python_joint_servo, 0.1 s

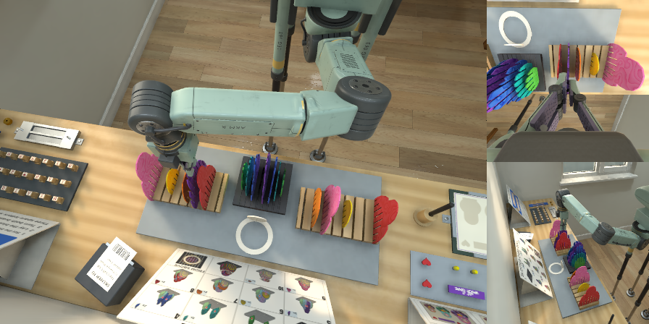R joints -17 115 80 88 65 100 103, 661 -275 1022, 0 0 -100, 2 -100 0, 2. Torso joints 610. Camera 870 -55 1650, -36 -14 -92, -22 97 -6
arm.servo_j([-0.291, 2.013, 1.389, 1.536, 1.128, 1.746, 1.796])
arm.gripper.move(0.002)
torso.move(0.610)

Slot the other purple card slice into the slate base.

arm.servo_j([-0.289, 2.043, 1.359, 1.520, 1.099, 1.778, 1.789])
arm.gripper.move(0.000)
